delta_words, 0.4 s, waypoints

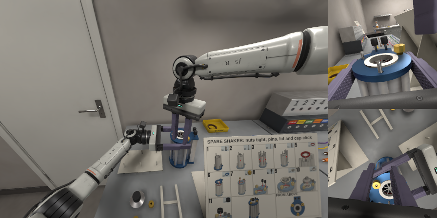R 62 305 320, 0 100 0, -80 0 60, 34. L 102 372 396, 100 0 0, 0 1 -100, 100. Base. Camera 536, 0 48 88, 100 0 0

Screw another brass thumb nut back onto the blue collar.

R left 19 down 6 near 20 ccw 50 L down 1 tipnear 1 close 10 B500500500
